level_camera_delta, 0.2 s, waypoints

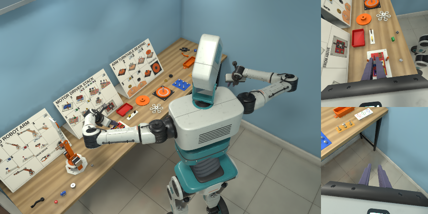R 454 1284 1422, 2 87 50, 100 0 -4, 25. L -363 1332 1130, 36 82 45, 77 0 -63, 11. Base. Camera 1403, -3 72 69, 100 4 0

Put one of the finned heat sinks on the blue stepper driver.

R500500500 L500501500500500500489
